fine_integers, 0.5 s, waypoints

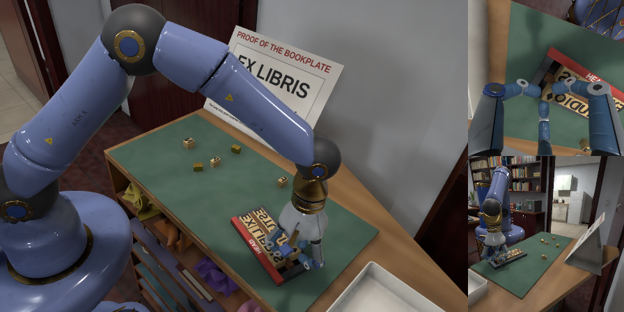R 446 -316 43, -1 -2 -100, 16 99 -2, 23, tips 0 -18 130, 19 7 132, -20 7 132. Base. Camera 55 -555 642, 52 59 -62, 77 -64 4
44569,-31622,4290,-2437,-31236,298,2341,0,-1760,12998,1876,731,13197,-2011,723,13208,0,0,0

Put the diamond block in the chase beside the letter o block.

44690,-31395,3474,-2441,-31212,277,846,0,-1842,12988,1144,647,12853,-1156,659,12848,4,-1,-2
